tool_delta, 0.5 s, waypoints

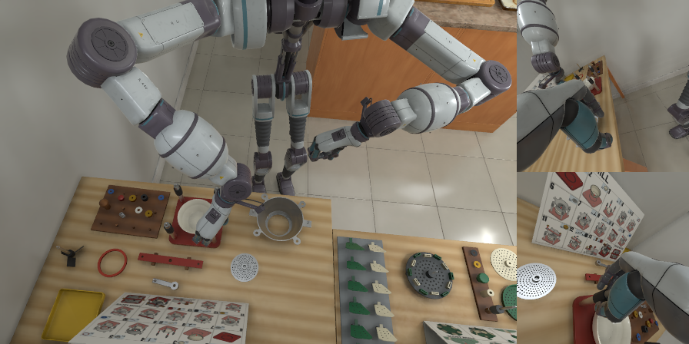R -124 986 334, -13 98 14, -66 2 -75, 25, tips 21 35 153, 34 81 155, 9 80 154. L 251 887 573, -2 100 2, 99 2 15, 23, tips 21 -28 153, 22 -88 154, 9 -54 93. Base. Camera 1113, 3 87 50, 100 -3 0

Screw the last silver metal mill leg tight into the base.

R499500500489501441491t500505501i500497500m500494501 L500500500500500500501t500500500i500500500m500500499 B500500500
